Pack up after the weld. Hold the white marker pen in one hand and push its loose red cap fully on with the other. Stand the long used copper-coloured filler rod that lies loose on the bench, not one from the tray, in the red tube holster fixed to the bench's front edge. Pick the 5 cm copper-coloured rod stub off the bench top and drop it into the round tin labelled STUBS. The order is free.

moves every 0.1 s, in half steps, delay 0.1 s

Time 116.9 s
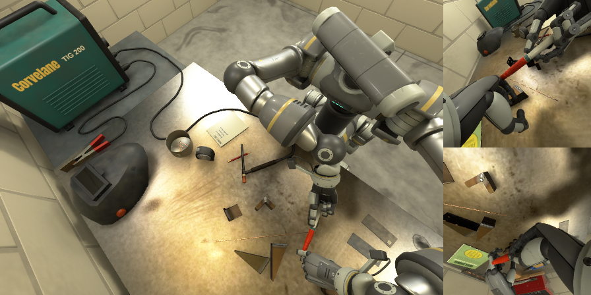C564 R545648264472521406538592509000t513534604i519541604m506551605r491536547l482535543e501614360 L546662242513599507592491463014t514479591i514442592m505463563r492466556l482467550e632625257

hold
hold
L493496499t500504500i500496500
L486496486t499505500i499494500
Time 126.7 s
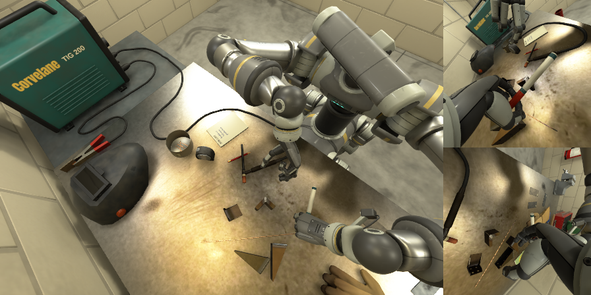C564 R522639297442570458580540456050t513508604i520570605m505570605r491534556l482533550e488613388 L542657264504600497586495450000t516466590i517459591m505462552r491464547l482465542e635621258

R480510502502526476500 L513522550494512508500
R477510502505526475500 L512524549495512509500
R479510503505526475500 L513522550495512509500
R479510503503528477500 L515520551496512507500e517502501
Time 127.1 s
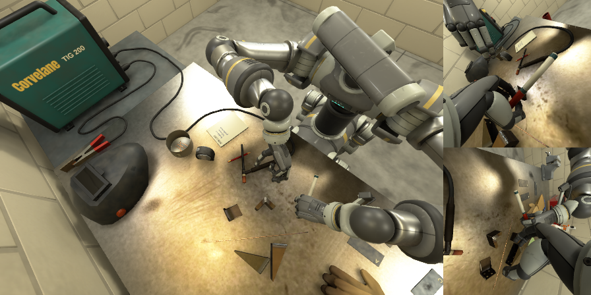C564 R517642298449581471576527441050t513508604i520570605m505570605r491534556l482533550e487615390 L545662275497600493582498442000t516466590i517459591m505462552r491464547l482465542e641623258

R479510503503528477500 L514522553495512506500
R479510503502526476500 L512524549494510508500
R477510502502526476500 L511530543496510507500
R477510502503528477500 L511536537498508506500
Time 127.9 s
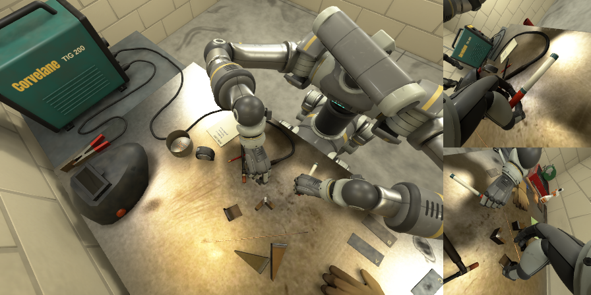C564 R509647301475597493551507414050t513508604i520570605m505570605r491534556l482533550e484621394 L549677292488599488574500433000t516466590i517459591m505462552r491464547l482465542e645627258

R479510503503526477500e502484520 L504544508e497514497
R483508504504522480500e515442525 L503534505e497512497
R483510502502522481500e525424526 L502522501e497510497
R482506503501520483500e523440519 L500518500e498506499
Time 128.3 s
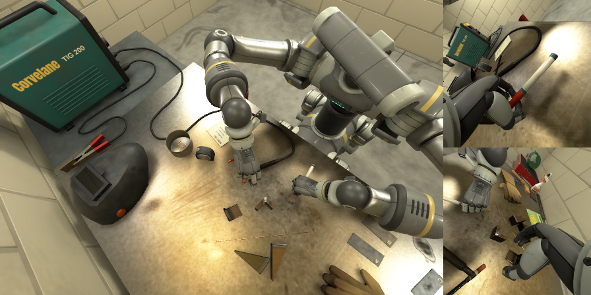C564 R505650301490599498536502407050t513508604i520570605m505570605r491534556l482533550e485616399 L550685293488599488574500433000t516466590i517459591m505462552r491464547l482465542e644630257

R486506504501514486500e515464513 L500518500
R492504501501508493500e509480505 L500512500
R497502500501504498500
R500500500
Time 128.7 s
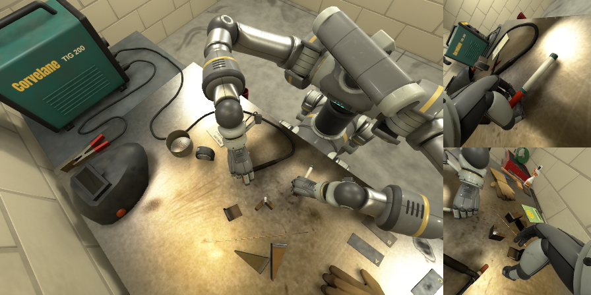C564 R502651302500600500525500403050t513508604i520570605m505570605r491534556l482533550e489607402 L550689293488599488574500433000t516466590i517459591m505462552r491464547l482465542e643631257

hold
hold
hold
L498502499
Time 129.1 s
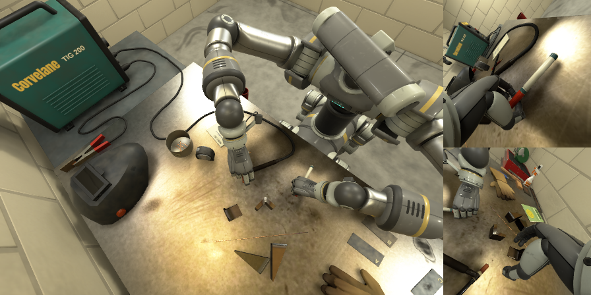C564 R502651302500600500525500403050t513508604i520570605m505570605r491534556l482533550e489606402 L550688293488599488574500433000t516466590i517459591m505462552r491464547l482465542e643631257

R500500500
L500502500
hold
hold
hold
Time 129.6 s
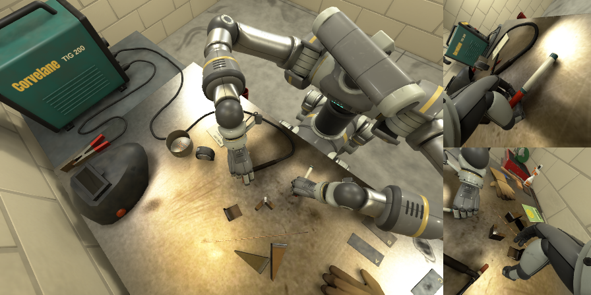C564 R502651302500600500525500403050t513508604i520570605m505570605r491534556l482533550e489606402 L550689293488599488574500433000t516466590i517459591m505462552r491464547l482465542e643631257

Ri500501500
Rt500497501i499504501m500494498
Rt500491501i497511501m499479488
Rt500485500i495515500m499470473
Rt500485499i495513498m500475463
Ri496508498m501487471
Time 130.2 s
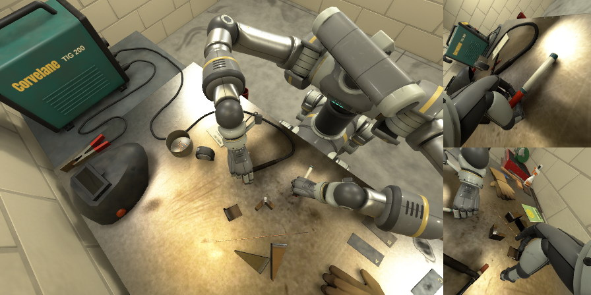C564 R502651302500600500525500403054t513499605i517581606m504549592r491534556l482533550e489606402 L550689293488599488574500433000t516466590i517459591m505462552r491464547l482465542e643631257

hold
Rm500499495 Lt500492494
Rm500500498 Li501507494
R500502497t500506501i500498501 Lt500493495i501506495
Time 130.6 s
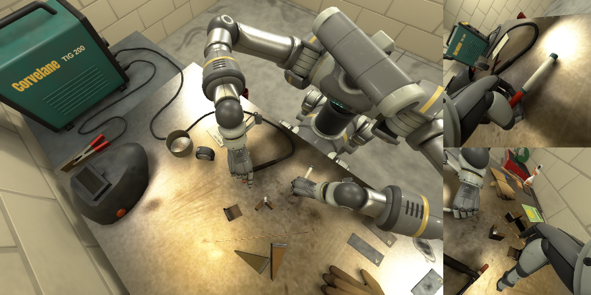C564 R502651302500600500525500403060t513490603i513589604m505536563r491534556l482533550e489606402 L550689293488599488574500433000t516466590i517459591m505462552r491464547l482465542e643631257

R502502491t500509499i499495501 Lt499500497i500499498m500501502r500500501l500500502
R503504484t500511495i500491500 Lt499510500i499487501m500501504r500501503l501502506
R505506478t500511489i500490495 Lt498516501i498481502m500500506r500501505l501502506
R504508473t500511488i500490490 Lt499515501i498482501m500501506r500501504l500501505
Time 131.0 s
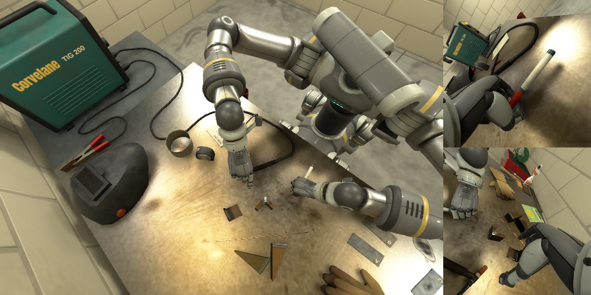C564 R503651300500600500525500403048t513499603i513583605m505537562r491534556l482533550e489606400 L550689293488599488574500433000t515468589i516456590m505463554r491465548l482466545e643631257

R505508465t500511491i500491487 Lt499508500i498491500m500500506l500500503
R506508461t500511495i500491491 Lt500501500i500498500r500500502
R506510458t501510498i501491496 Li500502500
R507510457t501510500i501490500 Lr500500502
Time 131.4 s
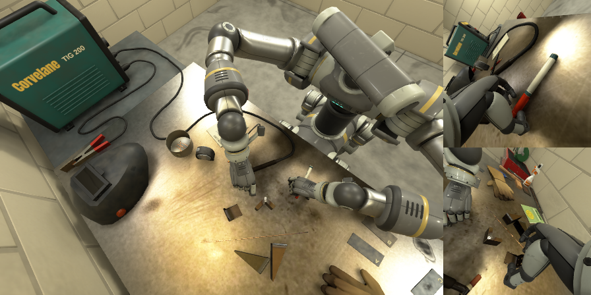C564 R504653293500600500525501403027t513513591i513569592m505537562r491534556l482533550e490607392 L550689293488599488574500433018t514482590i514439592m505463561r491466553l482467550e643631257

R508510455t501508500i501489500 Lt500499500
R508510455t500499500i500499499
R507512457t499493500i500501500 Lt500499500r500501501
R507512457t499494500i500497500 Lt500499500i500501500
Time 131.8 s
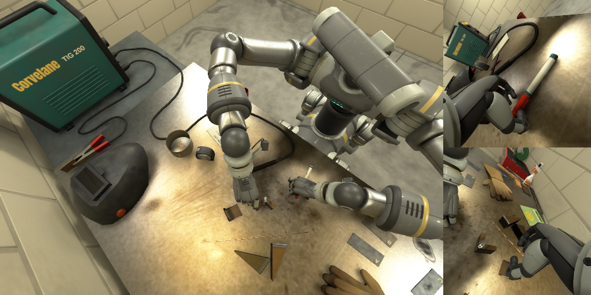C564 R506655283500600500525500403013t514522590i514558591m505537562r491534556l482533550e492608382 L550689293488599488574500433016t514480590i514441592m505463562r492466555l482467550e643631257

R506510455t500501500
R507510454t501504500 L500496500t500502500i500498500
R508512455t501504500i500498500 L500484500
R507510457t501504500 L500466500
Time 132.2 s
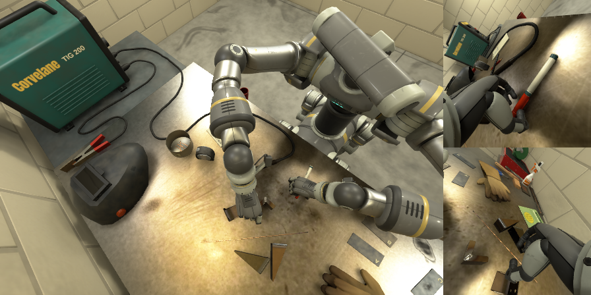C564 R507658273500600501525501403015t514519591i514556592m505537562r491534556l482533550e495610372 L550688293488599488574500433015t514480590i514442592m505463562r492467555l482467550e643631257

R507510457 L500444500e509476505
R507512457t500500499i500498499 L506426499t500501500e515472507
R507516459t500499500i500499500 L523416501e531474510
R506522461t500501500 L541416500e546492510
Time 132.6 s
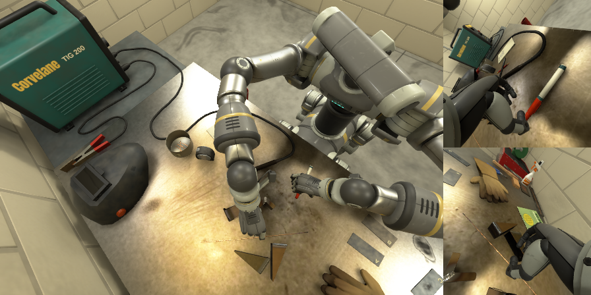C564 R509660263500600500525500403011t514522590i514555592m505536562r491534556l482533550e499614363 L551677293488599488574501433018t514481590i514439592m505463562r492467555l482467550e645627258

R505528465t500503499i500497499m500500499r500500499 L560424500e560506513
R504532473t500499500i500501500m500501500r501500500 L571432499e568514515
R503536484t500501500i500501500m500500501 L574436498e567520516
R500536490m500500501 L565444499e557518516
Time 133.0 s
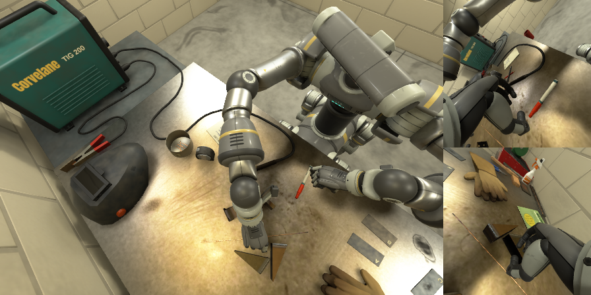C564 R510666256500600501525501403009t514523590i515553591m505537562r492534555l482533550e503619355 L563659293488598488574501433018t514482590i514439592m505463562r492467555l482467550e658627261

R501530496 L550458499e537514512
R500524500r499500500 L533472501e522508508
R497520500 L516488500
R500512500
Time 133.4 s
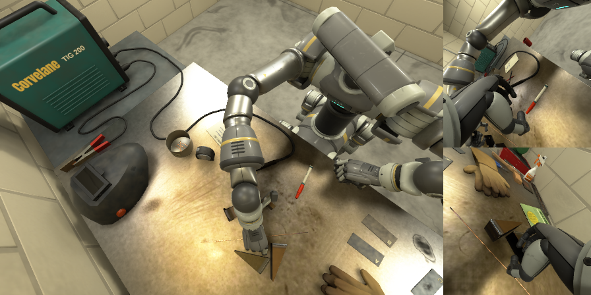C564 R510673254500600500525500403009t514524590i515555591m505537563r492534555l482533550e503622354 L574650293488598488574501433018t514482590i514439592m505463562r492467555l482467550e667630264

hold
hold
hold
hold
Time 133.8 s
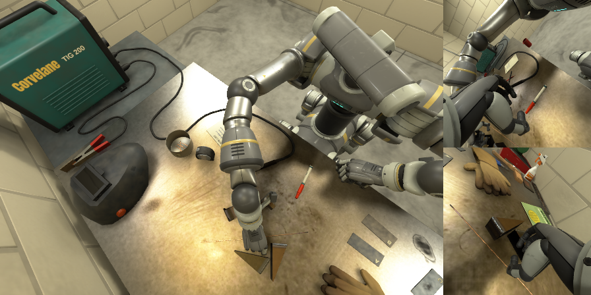C564 R510675254500600500525500403009t514524590i515555591m505537563r491534555l482533550e503623354 L575649293488599488574500433018t514482590i514439592m505463562r492467555l482467550e667630264

hold
hold
R499500502
R499498502
hold
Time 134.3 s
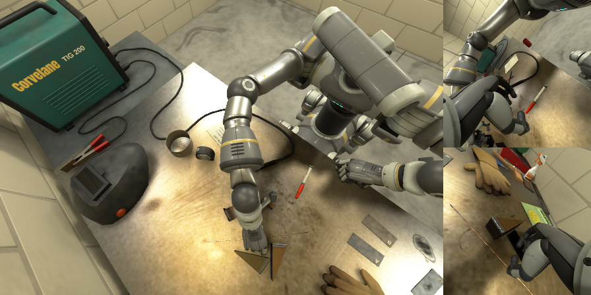C564 R510675255500600500525500403009t514524590i515555591m505537563r491534555l482533550e503623354 L575649293488599488574500433018t514482590i514439592m505463562r492467555l482467550e667630264

hold
hold
R500520500
R500538500
R500554500
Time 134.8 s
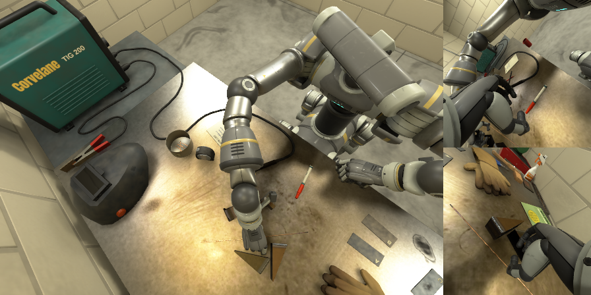C564 R510676255500600500525500403009t514524590i515555591m505537563r491534555l482533550e503623354 L575649293488599488574500433018t514482590i514439592m505463562r492467555l482467550e667630264

R500558500
R500550500
R500538500
R500520500
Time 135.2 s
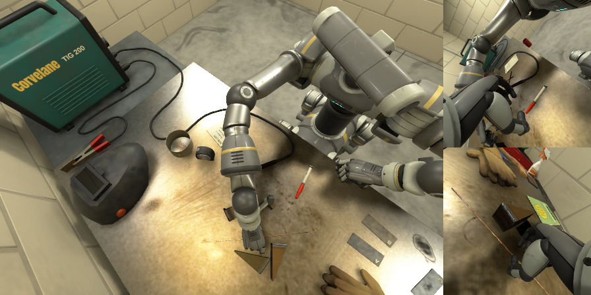C564 R510688255500600500525500403009t514524590i515555591m505537563r491534555l482533550e502629353 L575649293488599488574500433018t514482590i514439592m505463562r492467555l482467550e667630264

hold
Rt500501500i500499501
Rt500504500i500496501
hold
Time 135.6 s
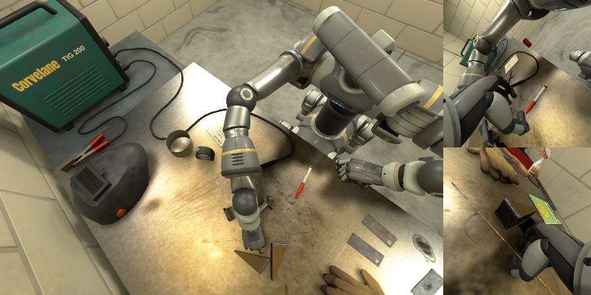C564 R510690254500600500525500403009t514524590i515554591m505537563r491534555l482533550e502630353 L575649293488599488574500433018t514482590i514439592m505463562r492467555l482467550e667630264

Ri500496501
Rt500502500i500496501
Ri500496501
Rt500502500i500496500
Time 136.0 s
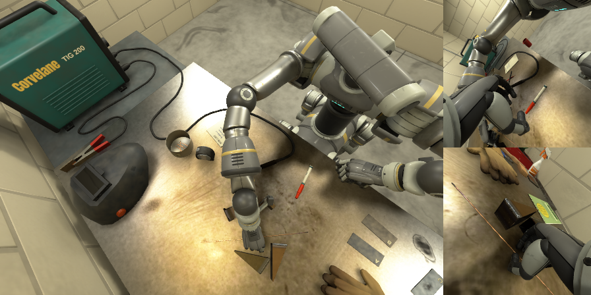C564 R510690254500600500525500403002t514528590i515549591m505537563r491534555l482533550e502630353 L575649293488599488574500433018t514482590i514439592m505463562r492467555l482467550e667630264

Rt500503500i500496500
Rt500504500i500496500
Ri500496501
Rt500504500
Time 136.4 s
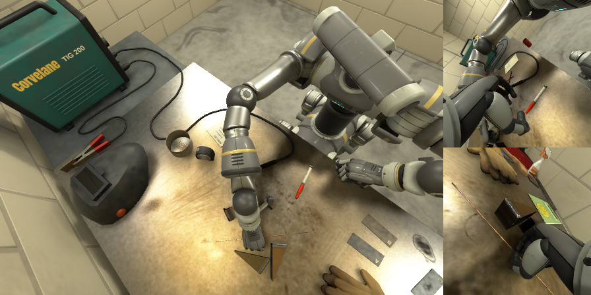C564 R510690254500600500525500403000t514532590i516545591m505536563r491534555l482533550e502630353 L575649293488599488574500433018t514482590i514439592m505463562r492467555l482467550e667630264

hold
Rt500501499i500499499
Rt501505496i501495496m500500498r500500498l501500498
Rt502509494i502491494m500500497
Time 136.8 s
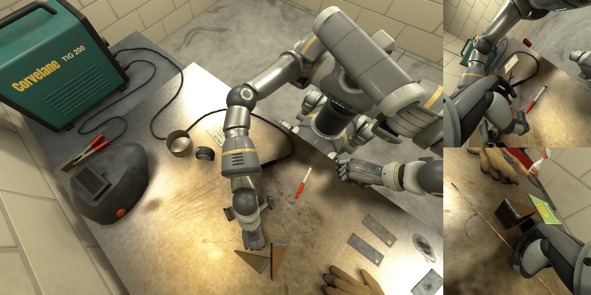C564 R510689254500600500525500403000t514533591i516544591m505536563r491534555l482533550e502630353 L575649293488599488574500433018t514482590i514439592m505463562r492467555l482467550e667630264

Rt502510494r500500497
Rm500500497l501500498
Ri502491495r500500498
Rm500500497r500500498l500500498
hold
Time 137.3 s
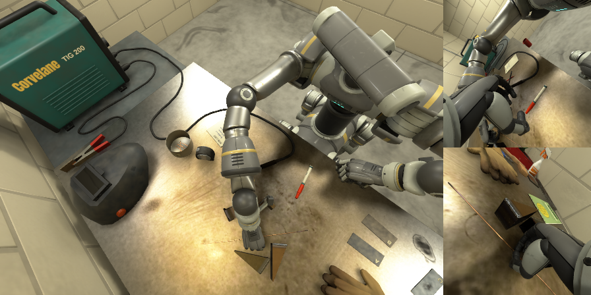C564 R510690254500600500525500403000t515533590i516543591m505537558r492533552l483533547e502630353 L575649293488599488574500433018t514482590i514439592m505463562r492467555l482467550e667630264

Rm500500497r500500498l500500498
R499502502
R499488502m500500498r500501498l500501498
R500470500
R500440500m500501498r500501498
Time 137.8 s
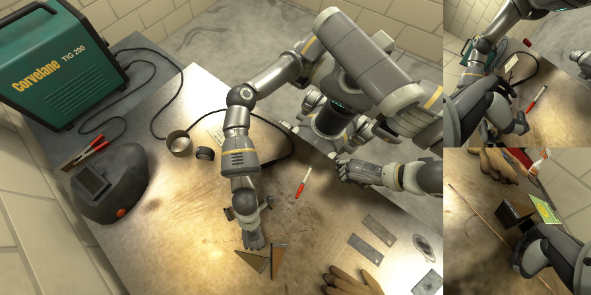C564 R510688255500600500525500403000t515532590i516543591m505537555r492534549l482534544e502630353 L575650293488599488574500433018t514482590i514439592m505463562r492467555l482467550e667630264

R502418501
R500404500
R499398502r500501499l500501499
R498396512498500496500
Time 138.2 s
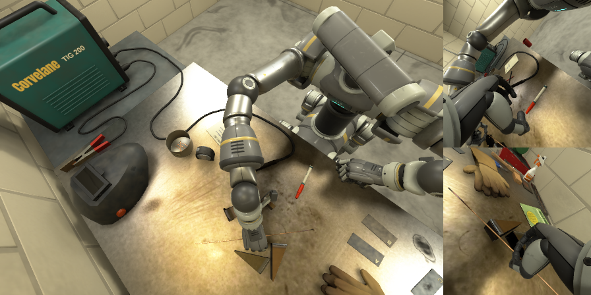C564 R510669255500600500525500403000t515532590i516543591m505538553r492534548l482534544e503622354 L575649293488599488574500433018t514482590i514439592m505463562r492467555l482467550e667630264

R497402526498502490500
R487420554494506482500
R482442578490508474500
R479462594490508468500
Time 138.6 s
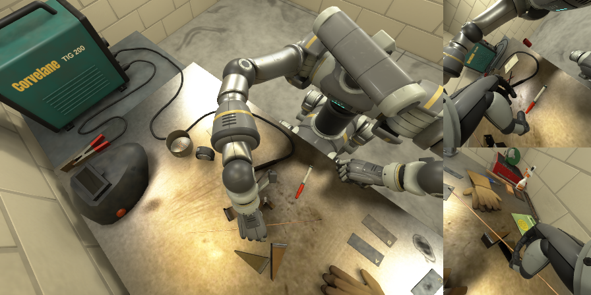C564 R509650263509599496521494402000t515532590i516543591m505538553r492535547l482535543e500613362 L575649293488599488574501433018t514482590i514439592m505463562r492467555l482467550e667630264

R480472600489508466500
R480476603488508464500e452514621
R480476603489508466500
R479476602489510466500
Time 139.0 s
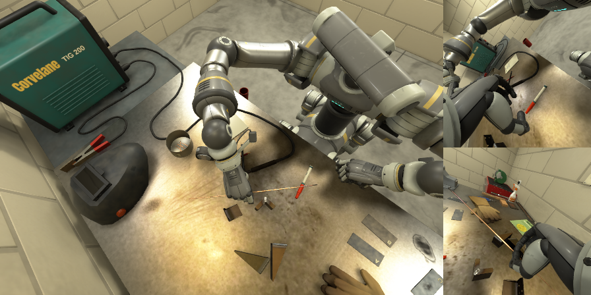C564 R505644282531594487513483402000t515532590i516543591m505538553r492535547l482535543e488614388 L575649293488599488574501433018t514482590i514439592m505463562r492467555l482467550e667630264

R480478600489510466500
R480478603489508466500
R480478603488508467500
R482480601488508467500
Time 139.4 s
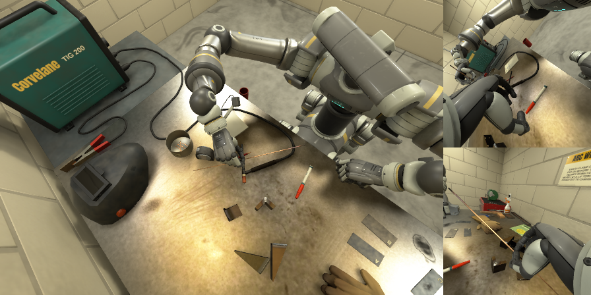C564 R501637308555580475498471404000t515532590i516543591m505538553r492535547l482535543e483622414 L575649293488599488574501433018t514482590i514439592m505463562r492467555l482467550e667630264

R485480604489508466500
R486482605489508466500
R489482605489508466500
R492484605488508467500
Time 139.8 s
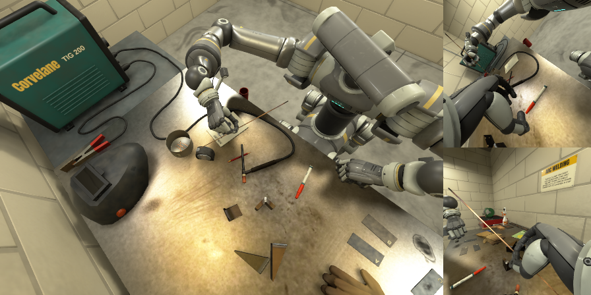C564 R498633328570563466485466407000t515532590i516543591m505538553r492535547l482535543e486632438 L575649293488599488574501433018t514482590i514439592m505463562r492467555l482467550e667630264

R495484604488508467500
R496484606488508467500
R499488605490508468500
R502488605490508468500e572536580
